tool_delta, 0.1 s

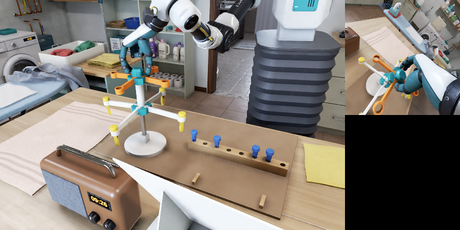R -114 258 752, 1 100 0, -95 1 31, 49, tips 15 15 125, 24 79 126, 6 79 125, -10 41 65, -22 39 59. Base. Camera 553, -2 49 87, 100 4 0

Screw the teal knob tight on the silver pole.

R499502500500500447500t500500500m500500500r500499501l500500500 B500500500
